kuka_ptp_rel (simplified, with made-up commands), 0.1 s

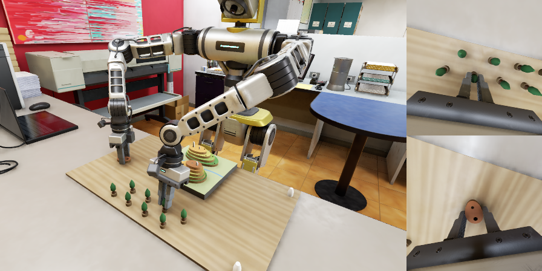R joints 81 46 -119 92 -99 56 -68, 428 -255 23, 0 0 -100, -87 -48 0, 37. L joints 84 9 -122 68 -95 52 -115, 531 57 43, 20 0 -98, 0 -100 0, 15. Torso joints 439. Base. Camera 894 417 496, -76 -50 -43, -56 82 4

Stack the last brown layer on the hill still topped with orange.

R: PTP_REL {A1 1.14, A2 0.34, A3 -0.02, A4 2.17, A5 -0.27, A6 1.00, A7 -2.08}
R: GRIP(27.8)
L: PTP_REL {A1 -0.02, A2 -0.01, A3 0.01, A4 -0.05, A5 0.02, A6 0.00, A7 -0.05}
L: GRIP(7.3)
